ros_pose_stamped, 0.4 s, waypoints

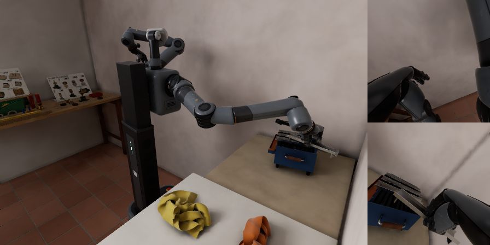R 327 -787 973, 30 -1 -96, 95 -6 30, 0, tips 17 42 122, 24 55 124, 6 55 124, -14 43 56. L 142 355 1238, 0 1 -100, -92 -38 0, 96, tips 17 13 122, 29 -106 123, 6 -107 125, -18 -107 121. Base. Camera -605 -1108 1424, 56 74 -37, 79 -62 -4
right_pose: {position: {x: 0.3268, y: -0.7873, z: 0.9732}, orientation: {x: 0.722, y: 0.676, z: 0.106, w: 0.106}}
right_gripper: {position: 0.0000}
right_thumb: {thumb_x: 0.0167, thumb_y: 0.0418, thumb_z: 0.1223}
right_index: {index_x: 0.0242, index_y: 0.0554, index_z: 0.1243}
right_middle: {middle_x: 0.0056, middle_y: 0.0550, middle_z: 0.1242}
right_ring: {ring_x: -0.0136, ring_y: 0.0431, ring_z: 0.0563}
left_pose: {position: {x: 0.1423, y: 0.3546, z: 1.2380}, orientation: {x: -0.832, y: 0.555, z: 0.005, w: 0.005}}
left_gripper: {position: 0.0960}
left_thumb: {thumb_x: 0.0168, thumb_y: 0.0127, thumb_z: 0.1219}
left_index: {index_x: 0.0291, index_y: -0.1060, index_z: 0.1235}
left_middle: {middle_x: 0.0056, middle_y: -0.1069, middle_z: 0.1246}
left_ring: {ring_x: -0.0180, ring_y: -0.1070, ring_z: 0.1210}
base: {forward: 0.0000, left: 0.0000, turn_left: 0.000}

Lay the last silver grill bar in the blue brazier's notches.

right_pose: {position: {x: 0.3746, y: -0.7334, z: 0.9586}, orientation: {x: 0.613, y: 0.776, z: 0.122, w: 0.091}}
right_thumb: {thumb_x: 0.0217, thumb_y: 0.0689, thumb_z: 0.1083}
right_index: {index_x: 0.0233, index_y: 0.0384, index_z: 0.1166}
right_middle: {middle_x: 0.0056, middle_y: 0.0397, middle_z: 0.1154}
right_ring: {ring_x: -0.0134, ring_y: 0.0427, ring_z: 0.0565}
left_pose: {position: {x: 0.1424, y: 0.3550, z: 1.2379}, orientation: {x: -0.832, y: 0.555, z: 0.005, w: 0.004}}
left_thumb: {thumb_x: 0.0169, thumb_y: 0.0126, thumb_z: 0.1220}
